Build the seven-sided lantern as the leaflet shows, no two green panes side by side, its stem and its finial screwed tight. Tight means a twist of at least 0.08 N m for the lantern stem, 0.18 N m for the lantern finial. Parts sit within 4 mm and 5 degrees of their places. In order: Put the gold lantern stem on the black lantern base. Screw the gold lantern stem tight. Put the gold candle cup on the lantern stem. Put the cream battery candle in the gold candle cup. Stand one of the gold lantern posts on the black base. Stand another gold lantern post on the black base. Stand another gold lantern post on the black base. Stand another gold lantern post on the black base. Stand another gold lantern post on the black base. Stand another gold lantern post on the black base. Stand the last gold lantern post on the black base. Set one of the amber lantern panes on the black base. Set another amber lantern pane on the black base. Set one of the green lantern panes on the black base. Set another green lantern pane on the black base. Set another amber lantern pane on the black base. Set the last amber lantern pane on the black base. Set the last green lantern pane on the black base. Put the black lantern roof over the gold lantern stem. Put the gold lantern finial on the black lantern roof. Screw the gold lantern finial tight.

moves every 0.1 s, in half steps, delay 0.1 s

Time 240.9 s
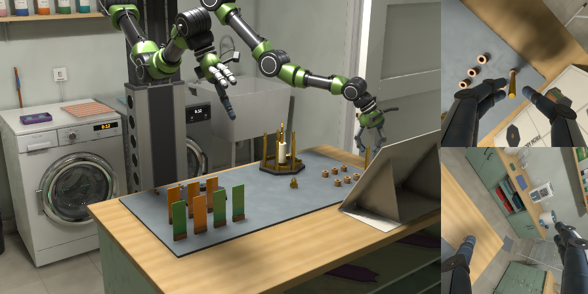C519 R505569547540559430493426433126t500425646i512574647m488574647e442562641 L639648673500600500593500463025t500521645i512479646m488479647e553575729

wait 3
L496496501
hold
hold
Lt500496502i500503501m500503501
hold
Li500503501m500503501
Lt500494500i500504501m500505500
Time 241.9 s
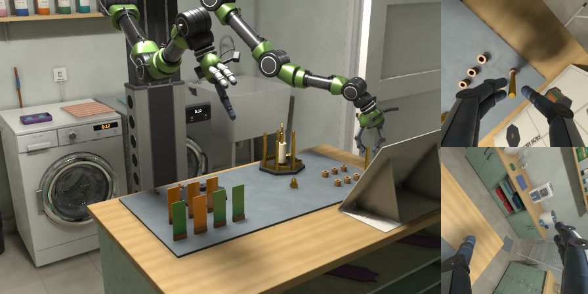C519 R505569547540559430493426433126t500425646i512574647m488574647e442562641 L639648673500600500593500463020t500518647i512481647m488481648e552575729

Lt500493499i500504500m500505499
Lt500492499i500505500m500506499
Lt500495499i500506499m500506499
Li500505499
Lm500504499
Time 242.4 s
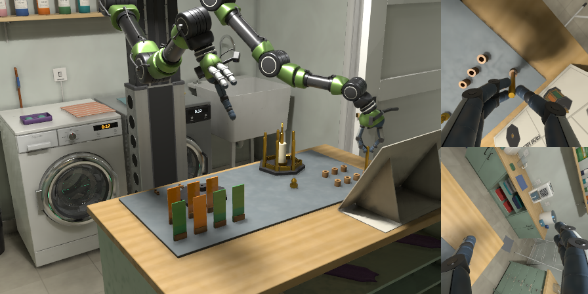C519 R505569547540559430493426433126t500425646i512574647m488574647e442562641 L639648673500600500593500463005t500510646i512488647m488488647e552575729

Lt500498499m500506499
Lt500497499
Lt500496498m500506498
hold
Lt500496498m500504498
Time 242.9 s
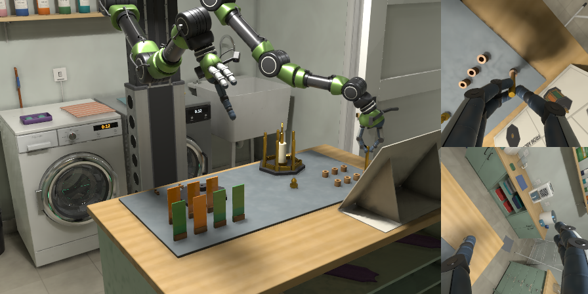C519 R505569547540559430493426433126t500425646i512574647m488574647e442562641 L639648673500600500593500463002t500509645i512490647m488491647e552575729

L496494501
L496490501
L496482501
L496472501
L496464501
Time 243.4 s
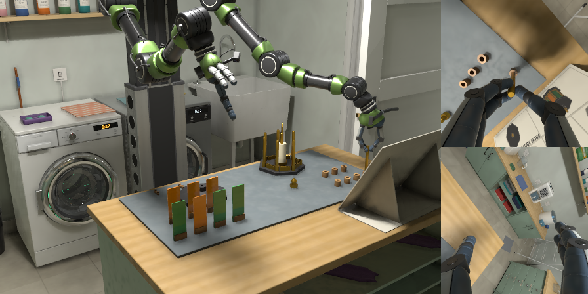C519 R505569547540559430493426433126t500425646i512574647m488574647e442562641 L639647673500600500593500463001t500509645i512489647m488491647e552575729

L496458499
L497462499
L498474501
hold
hold
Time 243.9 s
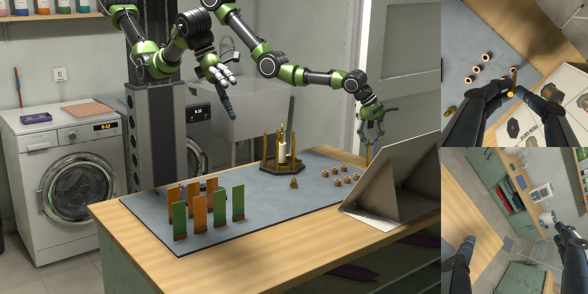C519 R505569547540559430493426433126t500425646i512574647m488574647e442562641 L639640673500600500593500463001t500508645i512489647m488491647e551576729

hold
L473488513501490502500
L445480526499478503500
L410478540499466504500
L388480549500456506500
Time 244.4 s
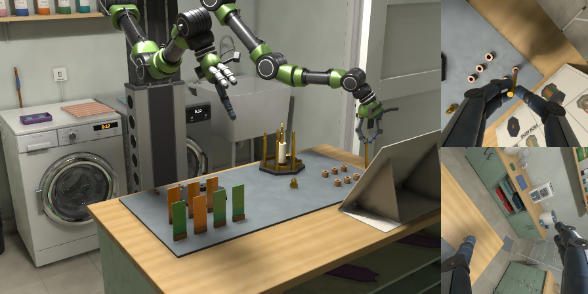C519 R505569547540559430493426433126t500425646i512574647m488574647e442562641 L632638676499600500596501472001t500508645i512489647m488491647e545582732

L373484556502450508500
L364486561502446508500
L361488564502446506500
L360488566502446506500
L360488566502444506500
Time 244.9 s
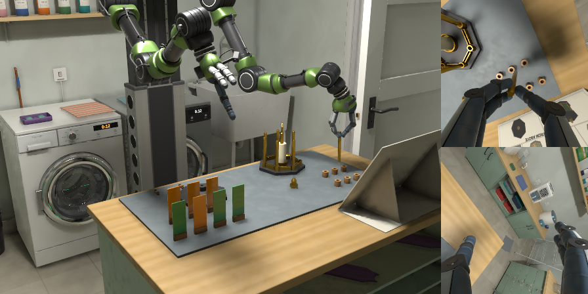C519 R505569547540559430493426433126t500425646i512574647m488574647e442562641 L606636687495600499600505507001t500508645i512489647m488491647e526596742

L362488566504444505500
L372490560503444503500
L388496551503448503500
L421510536503460503500
L454522519501476504500
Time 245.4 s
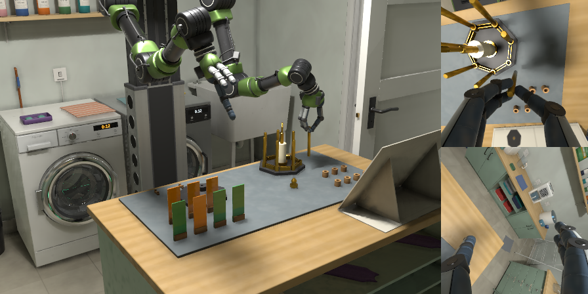C519 R505569547540559430493426433126t500425646i512574647m488574647e443562641 L583634697494600497591506540001t500508645i512489647m488491647e511602752

L480522509501488502500
hold
hold
hold
hold
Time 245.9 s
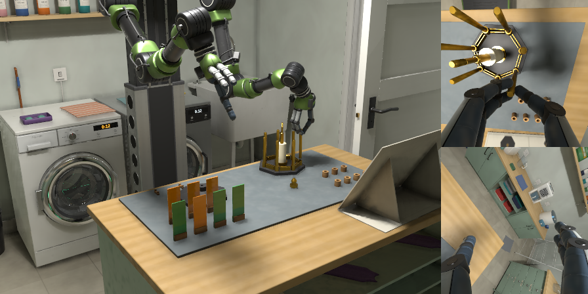C519 R505569547540559430493426433126t500425646i512574647m488574647e443562641 L579637699494600497588507548001t500508645i512489647m488491647e509602754

hold
hold
hold
L501500502
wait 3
L500502500501500502500
L500506500499500504500
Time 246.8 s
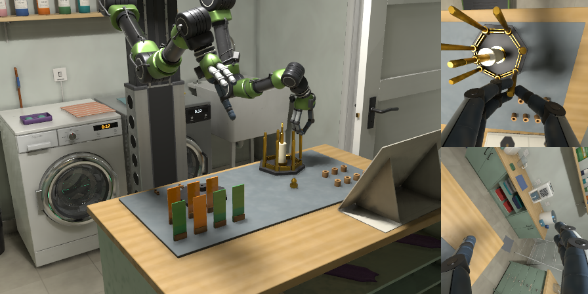C519 R505569547540559430493426433126t500425646i512574647m488574647e443562641 L579638699494600497588507547001t500508645i512489647m488491647e510602754

L500506500
hold
hold
hold
L496504501
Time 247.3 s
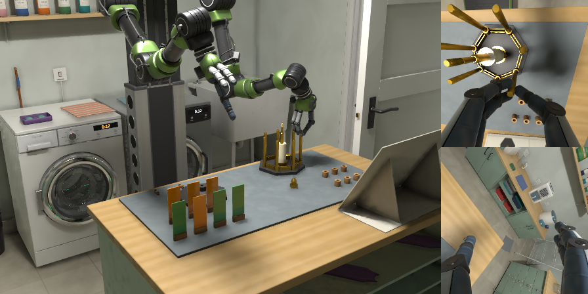C519 R505569547540559430493426433126t500425646i512574647m488574647e443562641 L579639699492600497588509548001t500508645i512489647m488491647e510602753

L496510501
L498518501
L498522501
L501524502
L499526503
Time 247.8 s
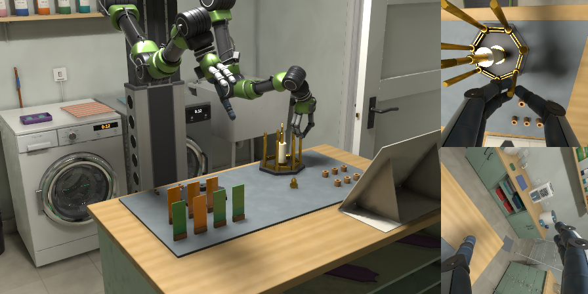C519 R505569547540559430493426433126t500425646i512574647m488574647e443562641 L579642699491600497588509548001t500508645i512489647m488491647e510602754

L499518503
hold
L498502501
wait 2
Lt500501500m500499500
Lt500501500m500500501
L499498503t500502500i500498500m500499500
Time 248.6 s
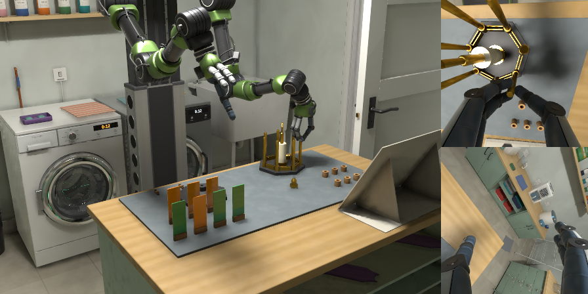C519 R505569547540559430493426433126t500425646i512574647m488574647e443562641 L579645699492600497588509547002t500509645i512489647m488491647e509602754

Lt500502500i500497500m500497500
L499496503t500504500i500495500m500496500
L501490502t500508500i500491500m500491500
L501468502t500510501i500489500m500488500
L499446498500502500500i500494500m500492500
L483438472502518499500t500505500i500498500
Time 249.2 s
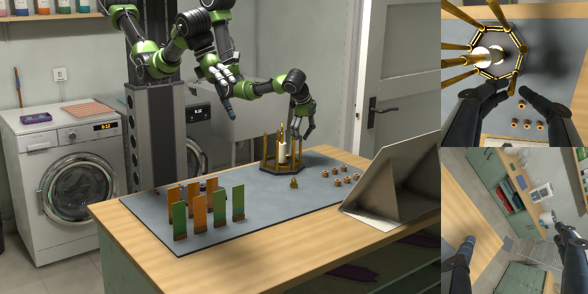C519 R505569547540559430493426433126t500425646i512574647m488574647e443562641 L579641699492600497588509547024t500520645i512478647m488480647e510602754

L461444439502538499500
L435462410503550501500t500501500
L414480391501554504500
L401496383501554504500
L396504380501552504500
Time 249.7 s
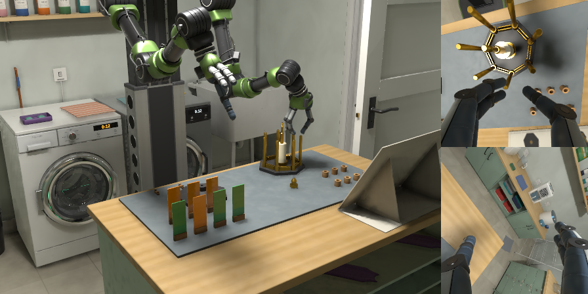C519 R505569547540559430493426433126t500425646i512574647m488574647e443562641 L569634684491600501597509522026t500522645i512478647m488479647e510601747

L392508381501550504500
L390508382499548504500
L387512383497546505500
L387512385497546503500
L385510384497546503500
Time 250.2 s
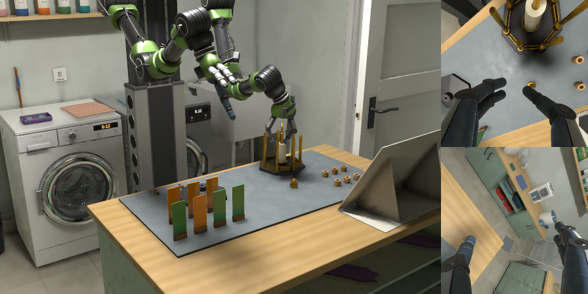C519 R505569547540559430493426433126t500425646i512574647m488574647e443562641 L548636659489599506599511488026t500522645i512478647m488479647e507598736

L383506385497546503500
L383504385497546503500
L383502386496544501500
L381504387496544501500
L378504388496546501500
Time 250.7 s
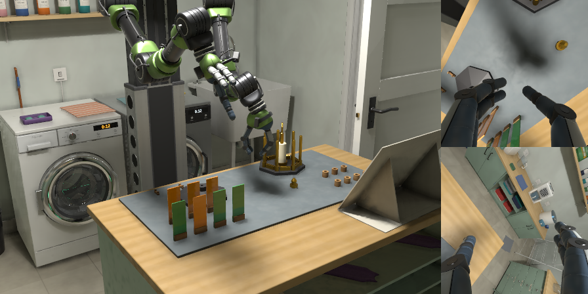C519 R505569547540559430493426433126t500425646i512574647m488574647e442562641 L524637635490599508589512457026t500522645i512478647m488479647e501592722

L378506388494546502500
L378504390494548502500
L382506395494550500500
L391508403494550500500
L415518427494542500500
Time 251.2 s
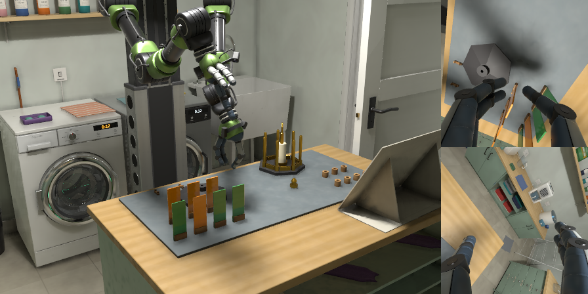C519 R505569547540559430493426433126t500425646i512574647m488574647e442562641 L498639610494599509567511427026t500522645i512478647m488479647e493580705

L443530453496532499500
L470544480
L489550497498510501500
L497540505
hold
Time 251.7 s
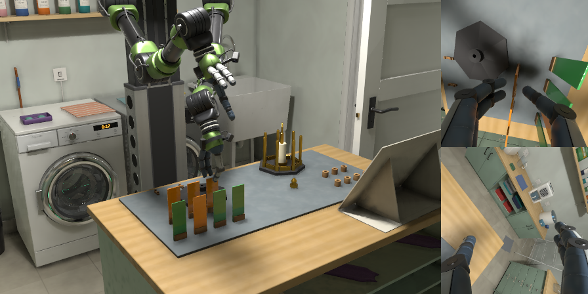C519 R505569547540559430493426433126t500425646i512574647m488574647e443562641 L490647603495600509556510418026t500522645i512478647m488479647e490573698

hold
hold
hold
hold
hold
hold
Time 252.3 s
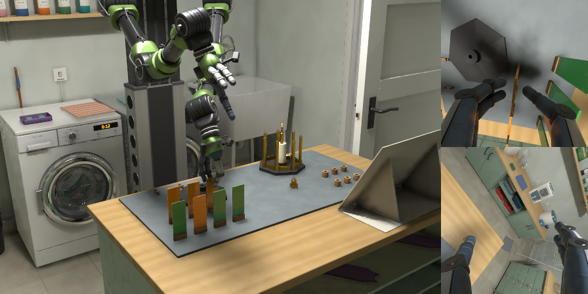C519 R505569547540559430493426433126t500425646i512574647m488574647e442562641 L490649603495600508556510417026t500522645i512478647m488479647e490573698

L504496507
hold
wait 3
Lt500495500i500505500m500505500
hold
Lt500495500i500505500m500505500
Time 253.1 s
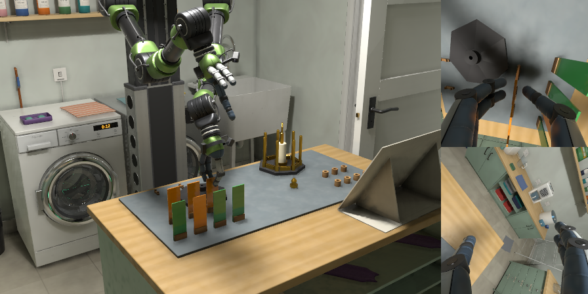C519 R505569547540559430493426433126t500425646i512574647m488574647e442562641 L490648604495600508556510417022t500520646i512481647m488481647e490574699

Lt500495500i500505500m500505500
Lt500495500i500505500m500505500
Lt500495500i500505500m500505500
Lt500495500i500506500m500505500
Lt500495500i500506500m500505500
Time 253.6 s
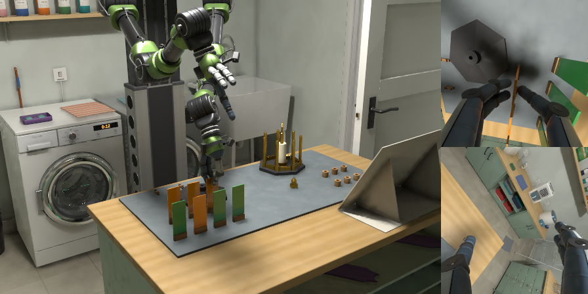C519 R505569547540559430493426433126t500425646i512574647m488574647e442562641 L490648604495600508556510417005t500511646i512489647m488489647e490574699

Lt500495500i500506500m500505500
Lt500499500i500505500m500506500
Lt500493496i500506497m500506497
Lt500485492i500511494m500511494
L501496504t500478487i500515491m500515491
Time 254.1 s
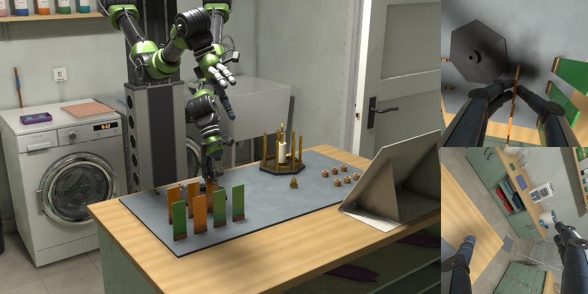C519 R505569547540559430493426433126t500425646i512574647m488574647e442562641 L490648604495600508556510417000t500509645i512493647m488492647e490574699

L501490502t500480489i500515492
L501482502m500515493
L501474502
L501464504
L501458504
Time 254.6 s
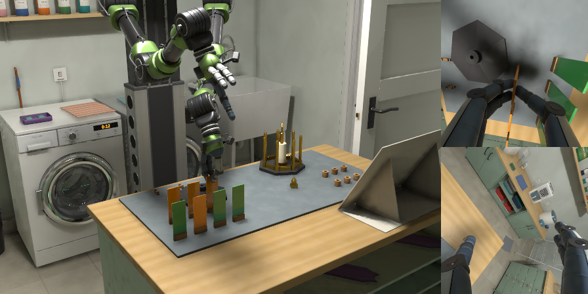C519 R505569547540559430493426433126t500425646i512574647m488574647e442562641 L490646603495600508556510417000t500508644i512493646m488492646e490575699

L501462504
L501474502
hold
hold
hold
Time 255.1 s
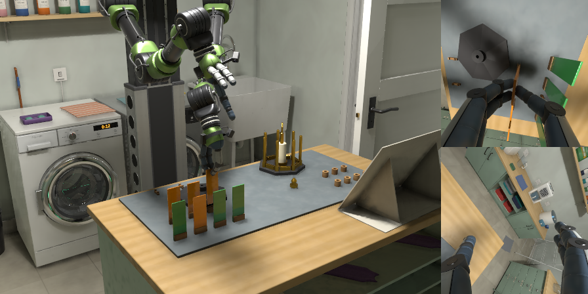C519 R505569547540559430493426433126t500425646i512574647m488574647e442562641 L491640603495600508556510417000t500508644i512493646m488492646e491575700

hold
L525492519500496500500
L552486536500494500500
L587484560503490501500
L611486576503488501500
L625488588503486501500
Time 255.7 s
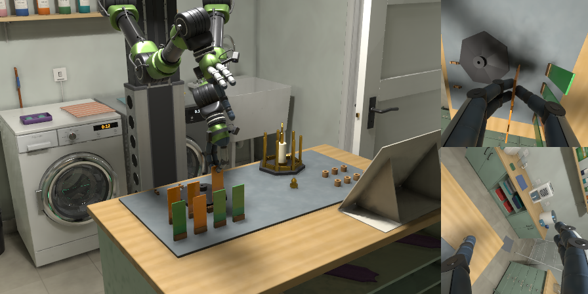C519 R505569547540559430493426433126t500425646i512574647m488574647e443562641 L502638611494599509559510420000t500508644i512493646m488492646e495582707

L629490595503486501500
L629492599502486499500
L628494602502486499500
L626496602502486499500
L624498605502486499500
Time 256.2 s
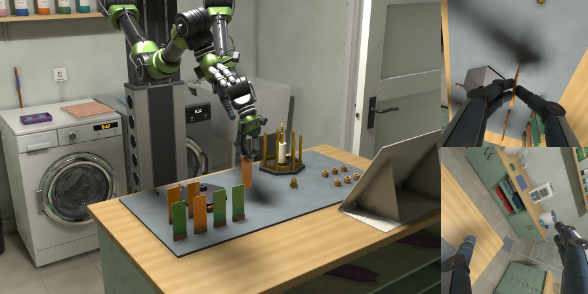C519 R505569547540559430493426433126t500425646i512574647m488574647e442562641 L525637628493599508566511426000t500508644i512493646m488492646e504593723

L621498606502486499500
L619498607502486499500
L615496608499486498500
L613496608499486498500
L610494612499486498500
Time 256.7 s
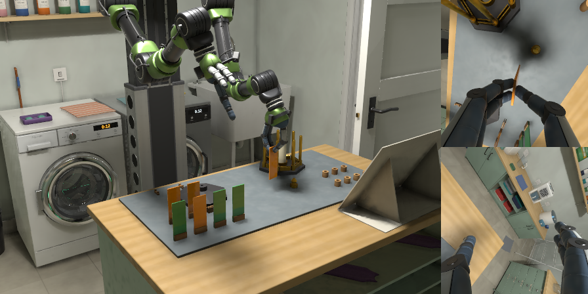C519 R505569547540559430493426433126t500425646i512574647m488574647e442562641 L549637649492599508573511433000t500508644i512493646m488492646e509598737

L608494614499486498500
L609494616501486497500
L608494614502486499500
L597496612500484500500
L577500608501484502500
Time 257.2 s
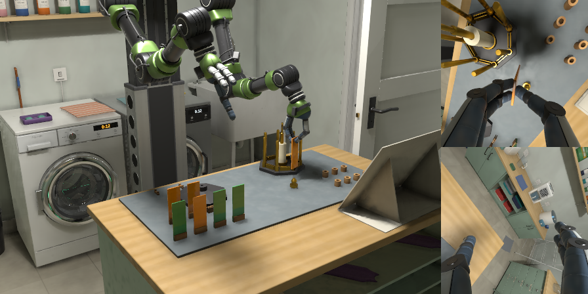C519 R505569547540559430493426433126t500425646i512574647m488574647e442562641 L574636675491599507580511441000t500508644i512493646m488492646e512601747

L544506591501486502500
L514512569
L497510543
L494506521
hold
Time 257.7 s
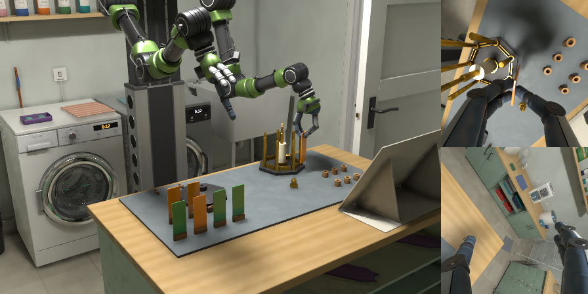C519 R505569547540559430493426433126t500425646i512574647m488574647e442562641 L579638688490599506584512446000t500508644i512493646m488492646e510602754

hold
L500498500500498500500
Lt500482491i500516492m500516492
L499498503
hold
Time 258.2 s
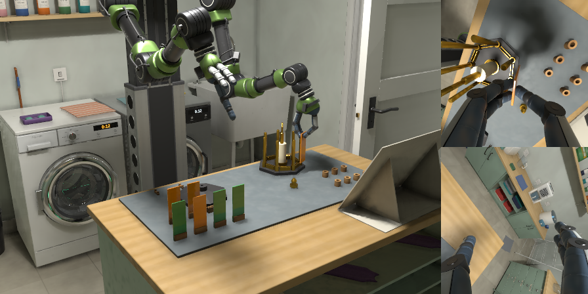C519 R505569547540559430493426433126t500425646i512574647m488574647e443562641 L579638688490599506584512447000t500508644i512493646m488492646e510602754

hold
L498498501
L496500499
hold
hold
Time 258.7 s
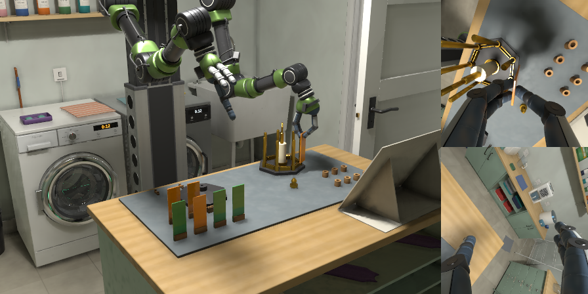C519 R505569547540559430493426433126t500425646i512574647m488574647e443562641 L578638688490599506584512447000t500508644i512493646m488492646e510602754

hold
hold
L492498507
L483500512502500499500
L478502516
L475504514
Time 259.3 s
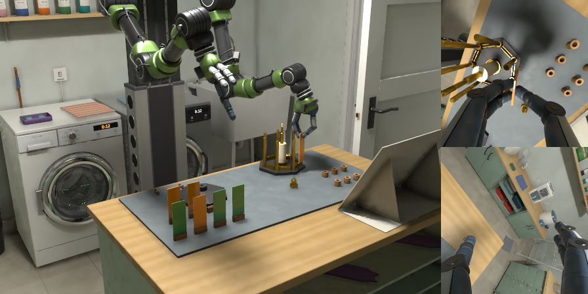C519 R505569547540559430493426433126t500425646i512574647m488574647e443562641 L576638689490599507584512447000t500508644i512493646m488492646e509603755

L477508514
L481508512
hold
L494504506
hold
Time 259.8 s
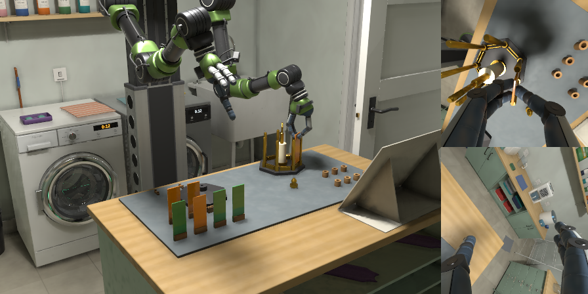C519 R505569547540559430493426433126t500425646i512574647m488574647e443562641 L573640691490599507584512447000t500508644i512493646m488492646e506603758

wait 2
L498504501
L498510501
L498516501
L499518503
L499520503
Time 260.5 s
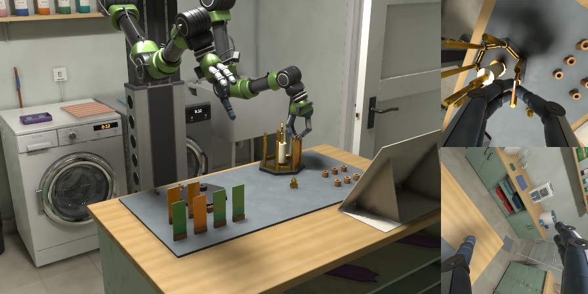C519 R505569547540559430493426433126t500425646i512574647m488574647e443562641 L573642691490599507584512447000t500508644i512493646m488492646e506603758

L499522504
hold
L499510503
hold
hold
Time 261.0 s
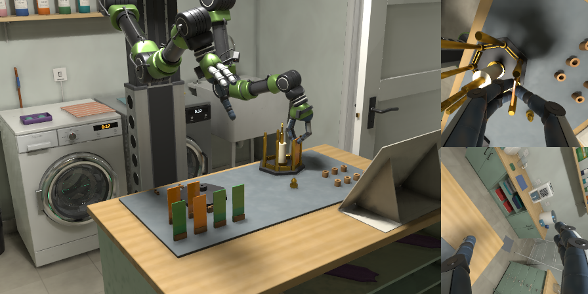C519 R505569547540559430493426433126t500425646i512574647m488574647e443562641 L573645691490599507584512447000t500508644i512493646m488492646e505603758

hold
Lt500487494i500513494m500512494
L499502503t500495498i500504498m500504498
Lt500501500i500499500m500499500
Lt500502500i500498500m500498500
Lt500503500i500497500m500497500
L499500503t500504500i500496500m500496500
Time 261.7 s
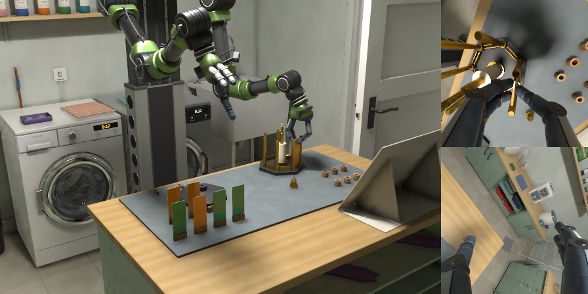C519 R505569547540559430493426433126t500425646i512574647m488574647e443562641 L573645691490599507584512447003t500510645i512490646m488490646e505603758

Lt500510500i500491500m500492500
Lt500508501
Lt500506501
hold
hold
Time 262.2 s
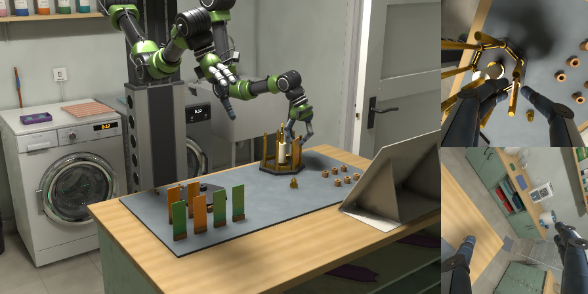C519 R505569547540559430493426433126t500425646i512574647m488574647e443562641 L573645691490599507584512447021t500520645i512481647m488481646e505603759

L498498501m500499500
L500496500
hold
L500490500
L500466500
L498444492500502500500
L480438464499506503500
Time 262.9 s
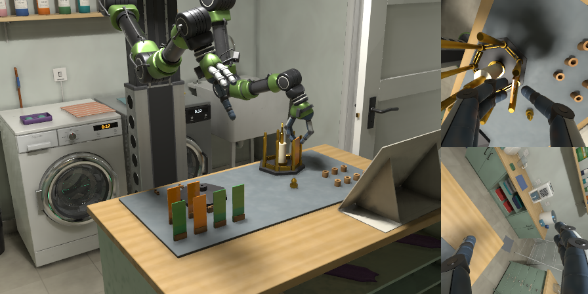C519 R505569547540559430493426433126t500425646i512574647m488574647e443562641 L574640690490599507584512447022t500520646i512481647m488481646e506603758

L456448434497512505500
L425468404496516508500
L405482388494518508500
L394494381494518508500
L390502380492516509500
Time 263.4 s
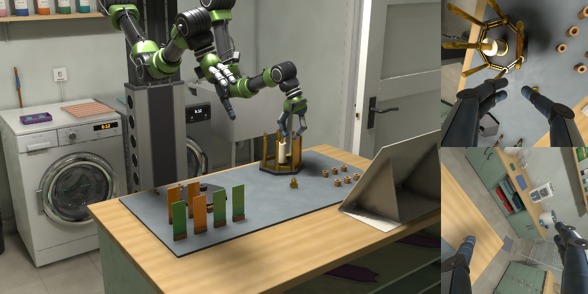C519 R505569547540559430493426433126t500425646i512574647m488574647e443562641 L560634672487599506578514439022t500520646i512481647m488481646e508602750

L388510381492516509500
L385514384492514509500
L381514387492514509500
L380512388492514509500
L380508388492514507500
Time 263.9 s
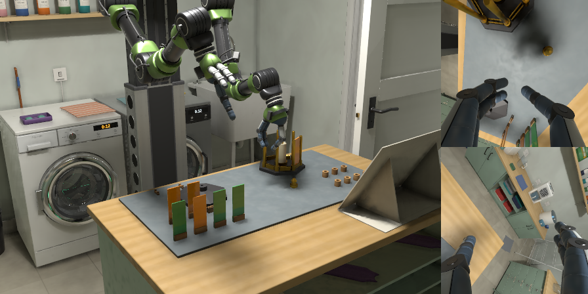C519 R505569547540559430493426433126t500425646i512574647m488574647e443562641 L535637645481598503569515429022t500520646i512481647m488481646e507599738

L379508386492514507500
L380506388492514507500
L378504390492514507500
L377504393491514505500
L375502393489512506500
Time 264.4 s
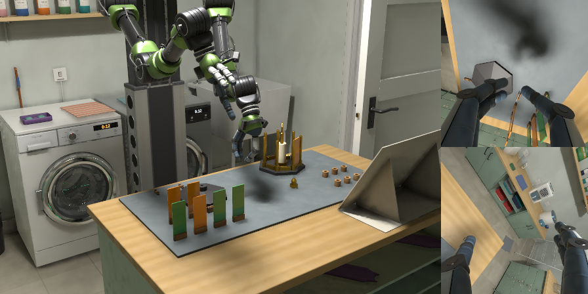C519 R505569547540559430493426433126t500425646i512574647m488574647e442562641 L512639624478598501562515423022t500520646i512481647m488481646e502593723

L373502394489512506500
L372500396489512506500
L375500400489512506500
L381504406489510506500
L403516426490508503500
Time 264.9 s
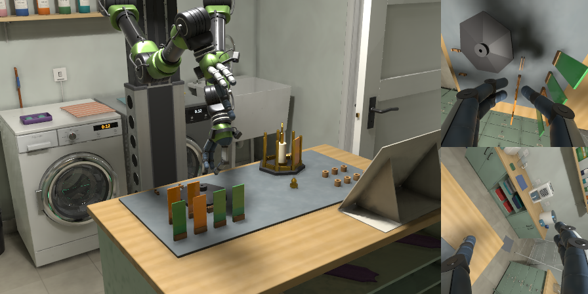C519 R505569547540559430493426433126t500425646i512574647m488574647e442562641 L485640600474597496554511417022t500520646i512481647m488481646e494581706

L429530449492506502500
L455546472494504502500
L475552487
L487542498
hold
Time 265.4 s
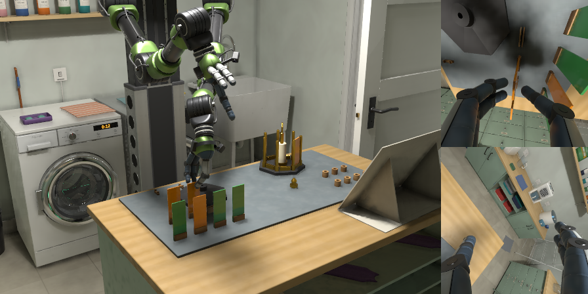C519 R505569547540559430493426433126t500425646i512574647m488574647e443562641 L476648594473596495552510415022t500520646i512481647m488481646e490571697

hold
hold
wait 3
L504496505
hold
L504496505
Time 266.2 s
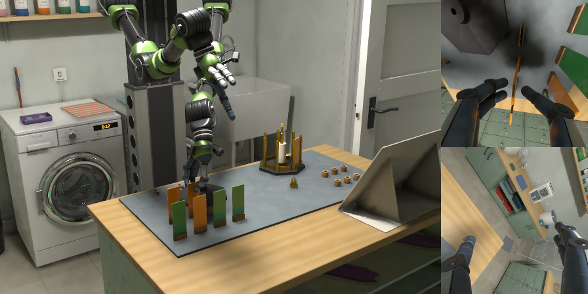C519 R505569547540559430493426433126t500425646i512574647m488574647e442562641 L476649594473596494552509415022t500520646i512481647m488481646e490571697

hold
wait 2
Lt500495500i500505500m500504500
hold
Lt500495500i500505500m500504500
Lt500495500i500505500m500504500
